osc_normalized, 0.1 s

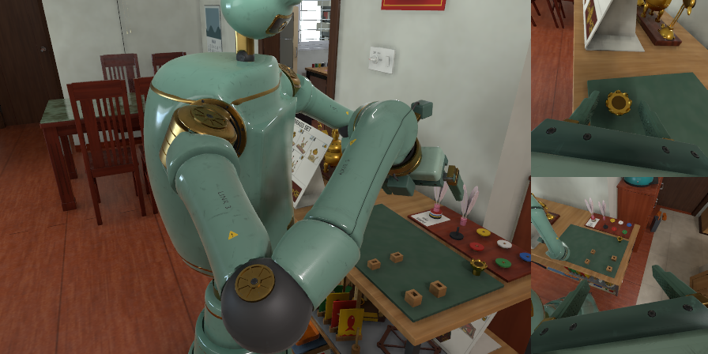R 409 -107 416, 38 62 -69, 92 -35 20, 110. L 209 383 45, -25 76 -59, 95 32 1, 68. Base. Camera 327 -772 720, -27 87 -41, 96 29 -1

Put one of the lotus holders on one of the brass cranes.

[0.000, 0.000, 0.000, 0.000, 0.000, 0.000, -1.00, -0.007, 0.023, -0.028, 0.000, 0.000, 0.000, -0.24, 0.000, 0.000, 0.000]
